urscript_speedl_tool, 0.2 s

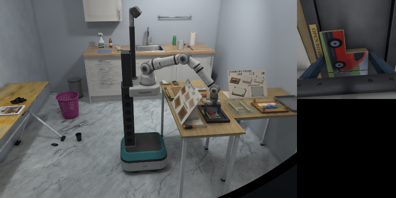R 559 961 1680, 0 100 0, 100 0 6, 107. Base. Camera 1802, 0 44 90, 100 0 0

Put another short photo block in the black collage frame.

speedl(in_tool([0.000, 0.001, -0.062, 0.00, 0.00, 0.00]), a=5)
rq_move(101)
set_base([0.000, 0.000, 0.00])
